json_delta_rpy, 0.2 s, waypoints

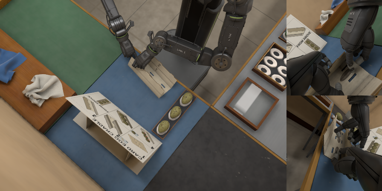R 393 -101 7, 0 3 -100, 35 94 3, 0, tips 28 66 79, 24 92 102, 5 34 54, -8 32 49, -18 31 46. L 411 -13 41, 3 -1 -100, -96 28 -3, 29, tips 13 -10 91, 13 -67 91, 5 -37 62, -8 -34 55, -18 -33 50. Base. Camera 890 391 1419, -24 -20 -95, -64 77 1

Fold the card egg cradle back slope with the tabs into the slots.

{"right": {"position": {"x": 1.0, "y": -2.3, "z": -4.5}, "rotation": {"roll": -1.4, "pitch": 0.2, "yaw": -0.2}, "thumb": {"thumb_x": 0.4, "thumb_y": 0.4, "thumb_z": 0.3}, "index": {"index_x": -4.8, "index_y": -9.3, "index_z": 2.8}, "middle": {"middle_x": 0.2, "middle_y": -0.6, "middle_z": 0.5}, "ring": {"ring_x": -0.1, "ring_y": -0.7, "ring_z": -0.1}, "little": {"little_x": 0.0, "little_y": 0.2, "little_z": -0.4}}, "left": {"position": {"x": 35.2, "y": -3.1, "z": 5.0}, "rotation": {"roll": 0.0, "pitch": 0.2, "yaw": 0.2}, "grip": 0.37, "thumb": {"thumb_x": -0.3, "thumb_y": 0.1, "thumb_z": 0.5}, "index": {"index_x": 0.0, "index_y": -0.9, "index_z": 0.0}, "middle": {"middle_x": 0.0, "middle_y": 0.0, "middle_z": 0.2}, "ring": {"ring_x": 0.0, "ring_y": -0.1, "ring_z": -0.1}, "little": {"little_x": 0.4, "little_y": 0.1, "little_z": -0.7}}, "base": {"forward": 0.2, "left": -0.1, "turn_left": 0.0}}
